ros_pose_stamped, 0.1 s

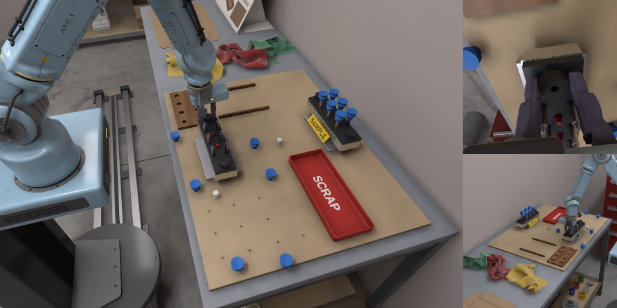R 471 90 98, 0 0 -100, 100 7 0, 27. Base. Camera 368 -617 683, 18 66 -73, 96 -27 -2
pose: {position: {x: 0.4708, y: 0.0900, z: 0.0976}, orientation: {x: 0.683, y: 0.730, z: -0.001, w: 0.001}}
gripper: {position: 0.0267}
base: {forward: 0.0000, left: 0.0000, turn_left: 0.000}

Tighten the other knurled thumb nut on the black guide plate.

pose: {position: {x: 0.4716, y: 0.0954, z: 0.0976}, orientation: {x: 0.840, y: 0.543, z: -0.001, w: 0.000}}
gripper: {position: 0.0171}
base: {forward: 0.0000, left: -0.0002, turn_left: 0.000}
